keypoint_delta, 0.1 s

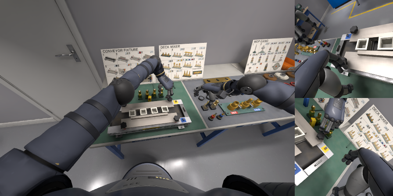R 309 431 349, 0 100 0, -42 0 91, 68, tips 15 5 124, 23 89 125, 7 88 126, -10 40 66, -21 39 60. L 113 492 442, 1 100 0, -77 1 64, 36, tips 15 -17 125, 23 -69 124, 5 -67 123, -10 -40 66, -22 -39 60. Base. Head 0 50. Camera 602, 0 77 64, 100 0 0

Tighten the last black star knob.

R501500501499501503502501495t500500500i500500500m500501500r500500500l500500500 L506505499489500507507501493t500500500i500488502m499488504r500500499l500500500 B500500500
